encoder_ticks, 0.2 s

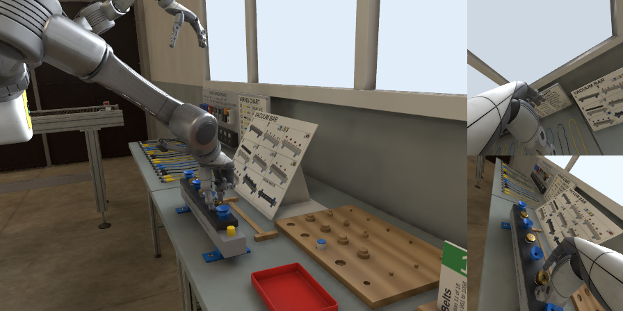R joints 14 103 -44 115 109 -22 -29, 476 -525 97, 0 0 -100, 81 58 0, 22, tips 14 24 134, 16 77 135, 7 47 78, -11 43 69. L joints 111 36 -67 69 -102 90 -124, 674 -30 506, 0 0 -100, -100 0 0, 104, tips 9 10 133, 25 -112 135, 6 -113 135, -11 -113 131. Torso joints 758. Camera 85 -1242 415, 51 82 -24, 84 -54 -5
2210,3216,1547,3356,3290,1794,1719,22,14,24,134,16,77,135,7,47,78,-11,43,69,3308,2463,1290,2839,884,3071,640,104,9,10,133,25,-112,135,6,-113,135,-11,-113,131,758

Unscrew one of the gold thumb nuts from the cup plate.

2197,3233,1495,3401,3002,1877,2068,21,14,25,134,16,77,135,6,47,80,-11,44,71,3308,2463,1290,2839,884,3071,640,104,9,10,133,25,-112,135,6,-113,135,-11,-113,131,758
